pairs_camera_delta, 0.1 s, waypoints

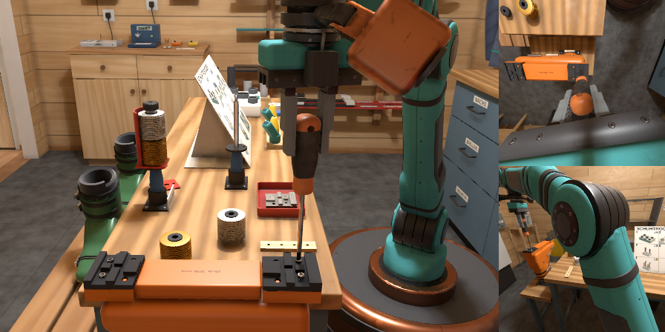R 68 -27 544, 0 94 35, 97 -8 22, 31. Camera 1292, 1 -93 -37

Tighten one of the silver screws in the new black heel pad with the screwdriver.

position x=-1 y=+1 z=+1 rotation rx=-0.2 ry=+53.8 rz=+21.2 grip=-10
